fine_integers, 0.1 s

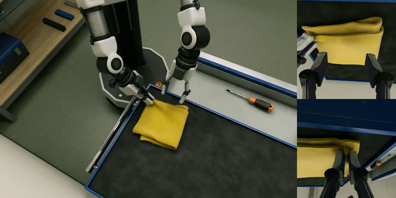R 675 -35 999, 31 47 -83, -84 55 0, 6. L 715 47 1056, 29 -37 -88, 74 67 -4, 58. Camera 1087 -117 1766, -47 9 -88, 28 96 -5
67502,-3481,99869,-12360,22776,3742,596,71464,4661,105584,10744,24686,-3214,5824

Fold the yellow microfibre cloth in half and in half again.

67353,-3451,99383,-12371,22785,3759,743,71492,4637,105563,10745,24688,-3210,5824
